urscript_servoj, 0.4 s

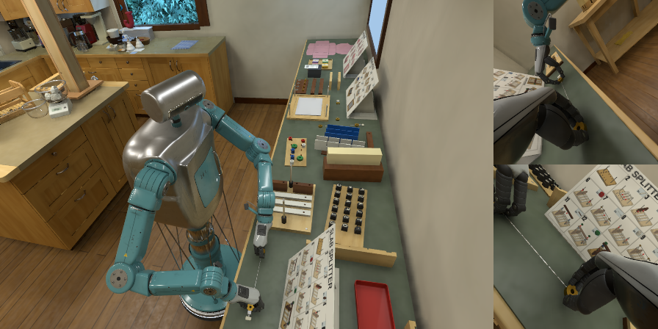R joints -13 49 6 113 47 -55 4, 392 -394 875, 0 0 -100, 98 18 0, 17, tips 15 29 124, 21 62 125, 4 61 125. L joints 61 -3 -86 73 65 -50 -15, 379 -168 875, 0 0 -100, -5 100 0, 16, tips 15 -29 125, 21 -59 125, 4 -61 125. Torso joints 373. Base. Camera 586 -816 1893, -25 73 -63, 96 25 -9
servoj([-0.2316, 0.8621, 0.1090, 1.9717, 0.8142, -0.9634, 0.0662]) # right
rq_move(209) # right
set_thumb([0.015, 0.029, 0.124]) # right
set_index([0.021, 0.062, 0.125]) # right
set_middle([0.004, 0.061, 0.125]) # right
servoj([1.0623, -0.0449, -1.4992, 1.2794, 1.1315, -0.8649, -0.2594]) # left
rq_move(213) # left
set_thumb([0.015, -0.029, 0.125]) # left
set_index([0.021, -0.059, 0.125]) # left
set_middle([0.004, -0.061, 0.125]) # left
set_torso([0.373])
set_base([0.000, 0.000, 0.0000])

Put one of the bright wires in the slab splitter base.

servoj([-0.2359, 0.8797, 0.1313, 2.0028, 0.8275, -0.9900, 0.0850]) # right
rq_move(248) # right
set_thumb([0.017, 0.052, 0.117]) # right
set_index([0.020, 0.049, 0.120]) # right
set_middle([0.005, 0.054, 0.122]) # right
servoj([1.0793, -0.0380, -1.4872, 1.3125, 1.1319, -0.8876, -0.2367]) # left
rq_move(252) # left
set_thumb([0.015, -0.045, 0.120]) # left
set_index([0.021, -0.051, 0.122]) # left
set_middle([0.004, -0.055, 0.123]) # left
